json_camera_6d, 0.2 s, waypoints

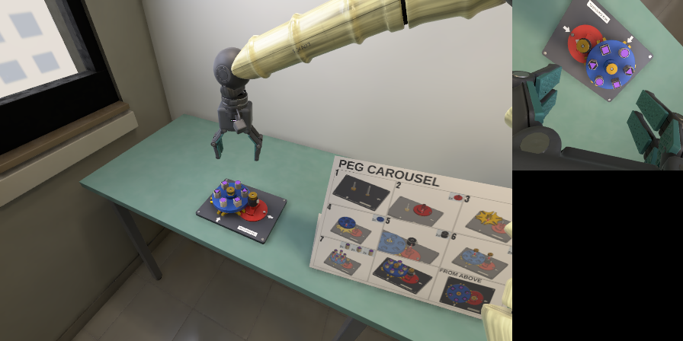R -51 -51 687, 0 76 65, -100 -5 7, 95. Base. Head -3 41. Camera 613, 0 -76 -65
{"arm": {"position": [-0.051, -0.051, 0.687], "rotation": [-0.084, 0.646, -0.759, -0.996, -0.052, 0.066], "gripper": 0.095}, "base": [0.000, 0.000, 0.000], "head": [-0.054, 0.707]}

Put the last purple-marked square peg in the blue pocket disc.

{"arm": {"position": [-0.047, -0.049, 0.685], "rotation": [-0.094, 0.639, -0.764, -0.996, -0.057, 0.075], "gripper": 0.095}, "base": [0.000, 0.000, 0.000], "head": [-0.054, 0.707]}
